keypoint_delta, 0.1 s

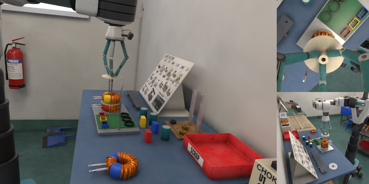R -98 181 927, -1 100 1, -91 0 -42, 18, tips 0 -14 199, 13 8 199, -16 8 199. Base. Camera 373, 2 27 96, 100 -9 0

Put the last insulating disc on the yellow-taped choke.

R503505498485500496512500509t500509497i486495495m515491494 B500500500
